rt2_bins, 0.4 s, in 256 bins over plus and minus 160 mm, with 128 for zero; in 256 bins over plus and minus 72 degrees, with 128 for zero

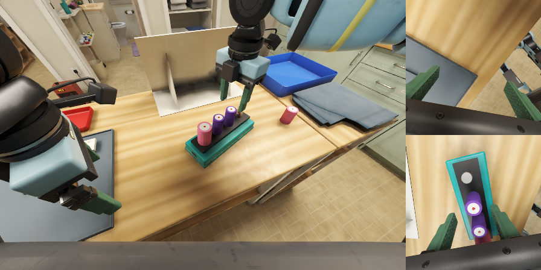R 532 -85 150, 0 0 -100, -74 -67 0, 57. L 307 185 147, 0 0 -100, -75 -66 0, 110. Base. Head 0 51. Camera 215 0 385, 63 0 -77, 0 -100 0

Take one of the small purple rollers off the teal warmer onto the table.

0 129 128 97 128 128 128 133 128 128 128 128 128 128 0 128 128 128 128 128
